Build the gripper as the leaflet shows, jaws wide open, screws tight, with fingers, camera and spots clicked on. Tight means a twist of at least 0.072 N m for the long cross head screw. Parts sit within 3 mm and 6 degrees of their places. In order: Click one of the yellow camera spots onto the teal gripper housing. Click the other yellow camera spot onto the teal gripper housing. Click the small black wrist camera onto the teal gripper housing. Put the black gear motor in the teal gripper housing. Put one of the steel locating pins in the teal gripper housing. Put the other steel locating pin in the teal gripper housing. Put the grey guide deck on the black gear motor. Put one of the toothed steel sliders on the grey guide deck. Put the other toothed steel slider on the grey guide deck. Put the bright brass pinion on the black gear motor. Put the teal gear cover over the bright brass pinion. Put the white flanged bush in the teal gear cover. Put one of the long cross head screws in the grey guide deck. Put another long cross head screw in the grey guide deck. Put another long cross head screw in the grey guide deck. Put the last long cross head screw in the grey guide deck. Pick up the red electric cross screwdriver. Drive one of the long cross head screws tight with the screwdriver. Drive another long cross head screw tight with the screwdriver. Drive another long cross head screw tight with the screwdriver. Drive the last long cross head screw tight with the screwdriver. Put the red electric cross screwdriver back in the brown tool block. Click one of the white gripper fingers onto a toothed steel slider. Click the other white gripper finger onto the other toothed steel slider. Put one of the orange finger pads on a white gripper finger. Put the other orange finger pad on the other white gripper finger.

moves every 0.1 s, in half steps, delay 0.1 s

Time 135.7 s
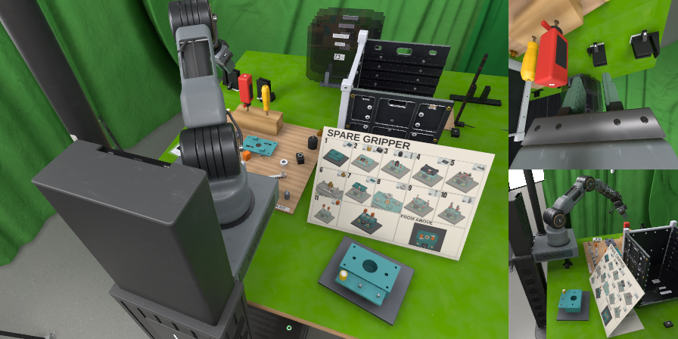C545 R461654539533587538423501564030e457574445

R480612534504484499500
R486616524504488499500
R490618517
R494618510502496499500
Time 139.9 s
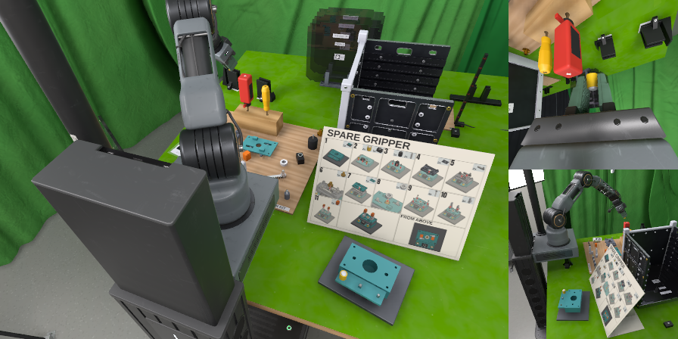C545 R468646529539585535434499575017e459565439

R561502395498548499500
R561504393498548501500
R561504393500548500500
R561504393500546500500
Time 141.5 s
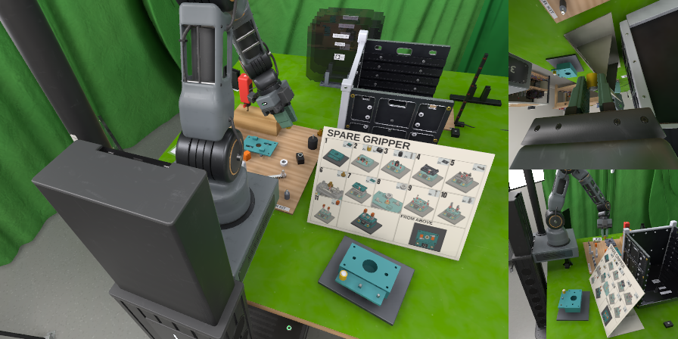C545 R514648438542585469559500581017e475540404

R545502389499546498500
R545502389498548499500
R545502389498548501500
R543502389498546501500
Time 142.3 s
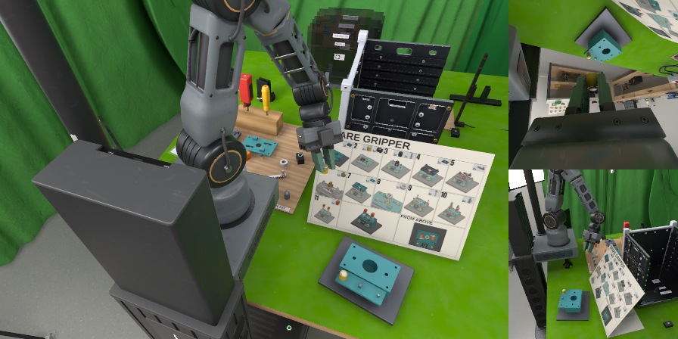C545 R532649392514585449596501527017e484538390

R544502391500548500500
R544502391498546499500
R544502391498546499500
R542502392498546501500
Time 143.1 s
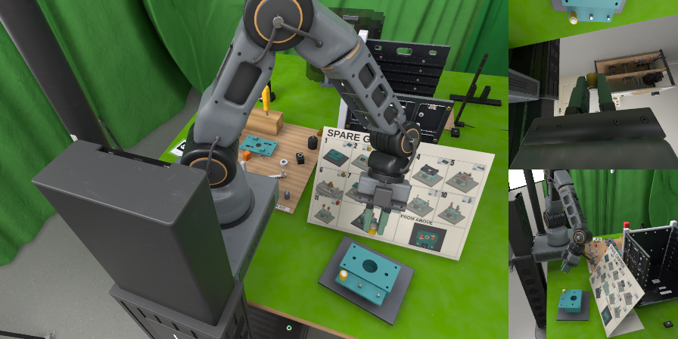C545 R550651348479585451592501462017e503544377

R528584435498528499500
R521602453500520500500
R515612469500512500500
R509614481499508498500
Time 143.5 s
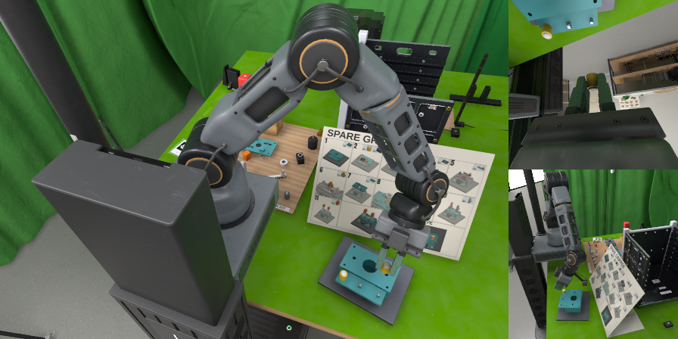C545 R555669335470584456583501445017e520556368

R506608490499504498500
R503592495
R501560498
R500530500
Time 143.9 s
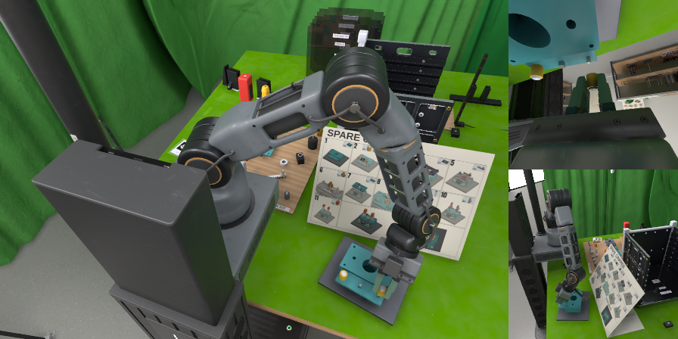C545 R556689333469584456582501442017e532571364

hold
hold
hold
R499502502
R500504506502502501500
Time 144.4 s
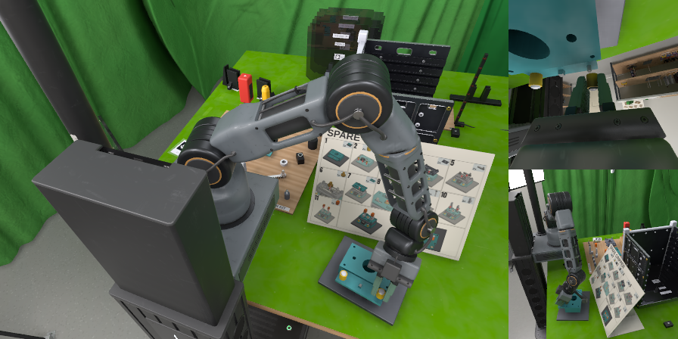C545 R556691333469585456582500443017e533574363

hold
R501504502
R500508500
R500512500
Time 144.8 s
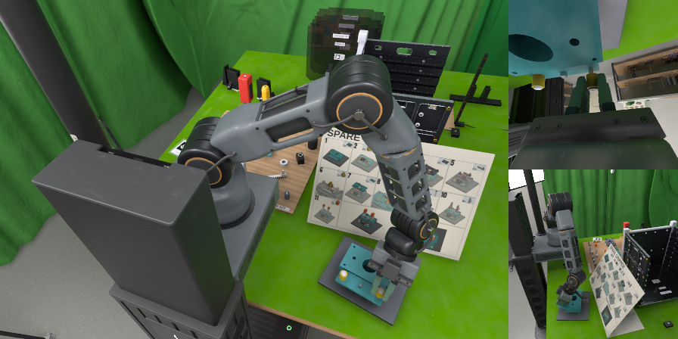C545 R556692334468585457581501442017e534575363

R500514500
R499516498
R500516500
R500516500
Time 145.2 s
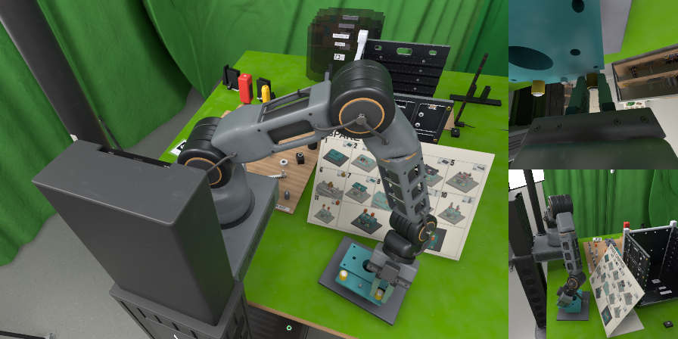C545 R556695334468585457581501442017e535577363

hold
hold
R499508498
R499502498
R501498498
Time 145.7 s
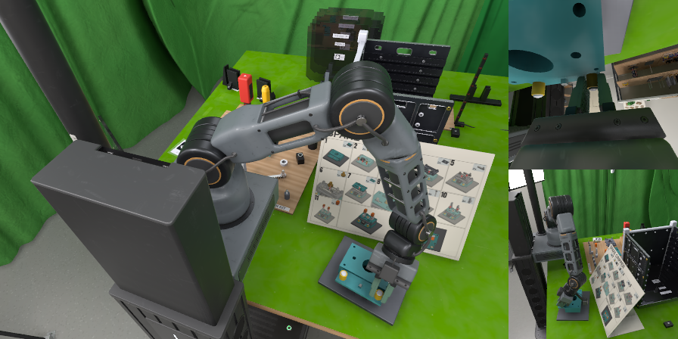C545 R556695334468584457581501442017e535577363

R501494498
hold
hold
R502496499
R502498499498500501510
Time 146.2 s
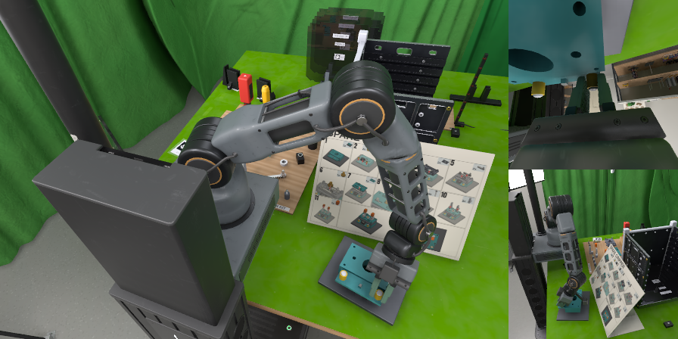C545 R556695334468585458581501442017e535577363

R502498499500500500508
hold
hold
hold
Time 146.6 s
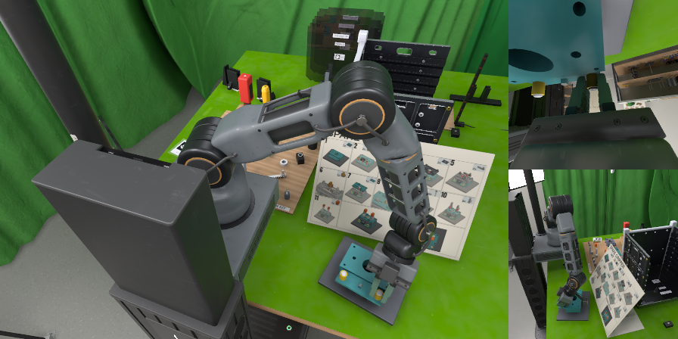C545 R556695334468585458581502442017e535577363

hold
R498498501
R498482501
R500462500
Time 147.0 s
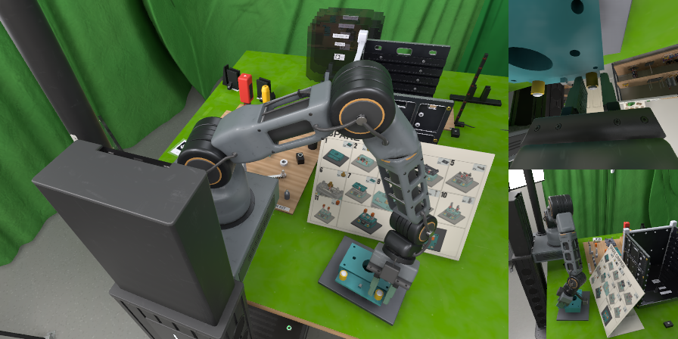C545 R556695334468585458581501442025e535577363

R499432502500498500500
R496408507500498500517
R494394516501498498500
R489394528501496498500
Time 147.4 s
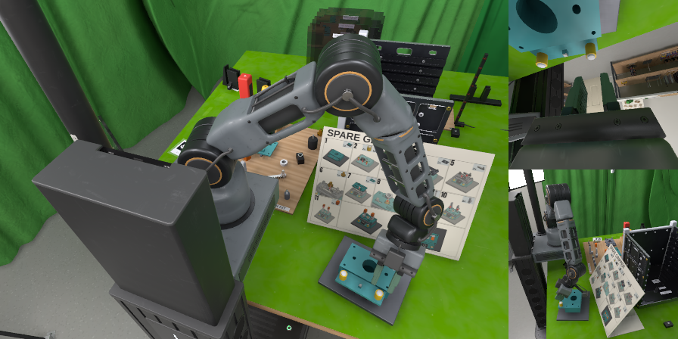C545 R556682335469585457582501443025e529567365

R485402543504492499500
R479412561506490498500
R471430578509488496500
R466448590511486495500
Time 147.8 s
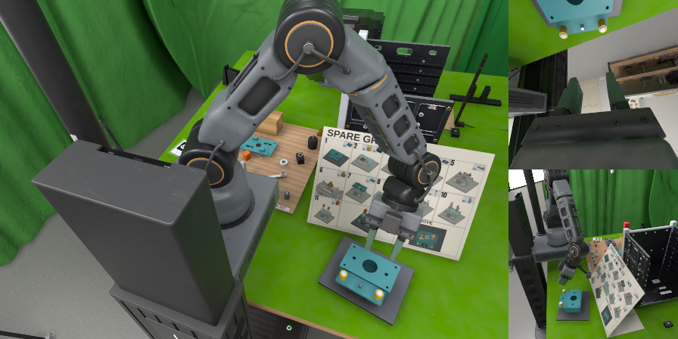C545 R553661343473587458585501447041e514551371

R462462597511486495500
R459472602511484495500
R457476604512484497500
R459476604514484496500
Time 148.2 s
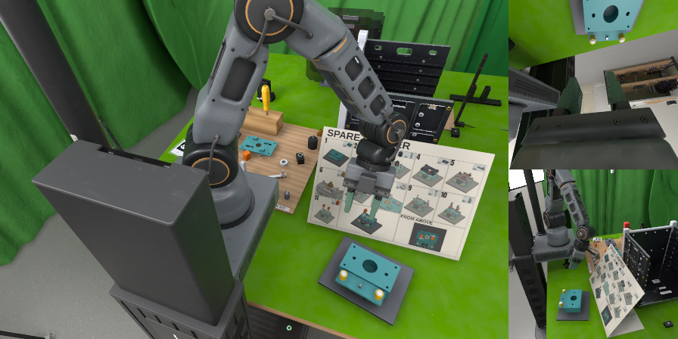C545 R544651366483591463591500458042e500542379

R461474603514484496500
R459474604514484496500
R460474606514484496500
R462476605514484496500
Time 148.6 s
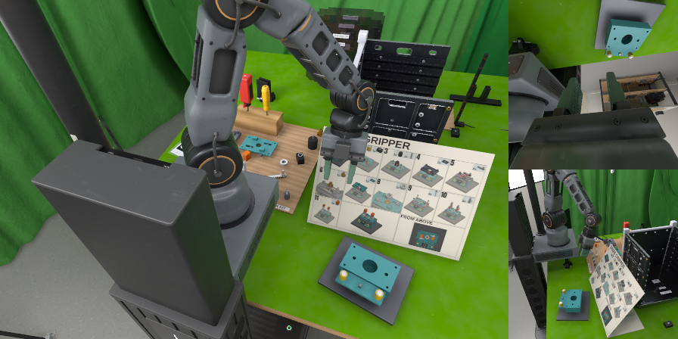C545 R536645387489594469595500469042e487538384

R464474607514482498500
R467474608514482498500
R471474609514484498500
R473474610514484498500
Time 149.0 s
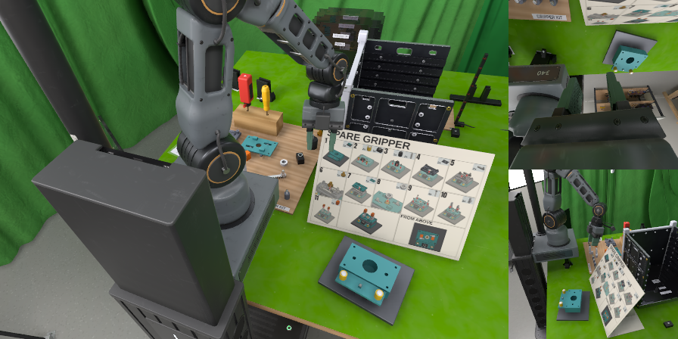C545 R528640409495597476598500482042e478536385

R478474611515484500500
R480474613515484500500
R487474613515484500500
R491478614515482500500
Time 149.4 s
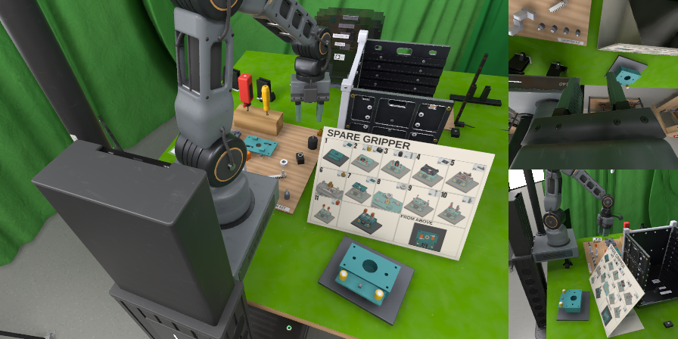C545 R524634432498599485600501493042e477536388

R496494611515482500500
R500518608513484501500
R504552592511488501500
R507582573508490500500
